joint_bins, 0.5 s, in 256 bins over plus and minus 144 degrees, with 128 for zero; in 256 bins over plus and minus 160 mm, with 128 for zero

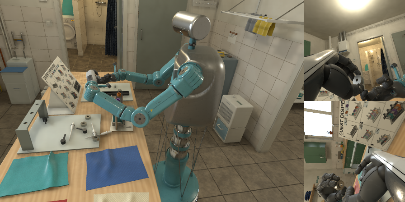R joints 36 9 -21 74 100 -47 56, 575 3 241, -6 90 43, 80 30 -52, 22, tips 17 21 106, 17 72 108, 6 44 74. L joints 44 15 -15 75 102 -58 -35, 578 58 268, 3 -88 -46, -61 35 -71, 18, tips 15 -31 124, 24 -64 125, 7 -64 124. Torso joints 391. Base. Camera 143 1079 740, 7 -87 -49, -99 -13 8

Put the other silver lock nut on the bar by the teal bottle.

125 134 131 133 131 126 115 59 128 128 128 128 128 128 128 128 128 126 135 124 140 117 133 145 7 128 127 128 127 130 128 128 128 128 129 128 128 128
